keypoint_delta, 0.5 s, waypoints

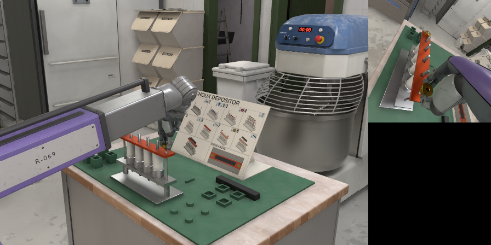R -60 438 1174, 0 100 0, -38 0 92, 22, tips 14 28 122, 24 65 123, 6 65 123, -8 28 64, -17 31 57. Base. Camera 1550, 0 30 95, 100 0 0

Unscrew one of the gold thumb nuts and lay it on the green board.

R515484481489500512512500488t502516495i499490498m499490497r500500499l500500501 B500500500
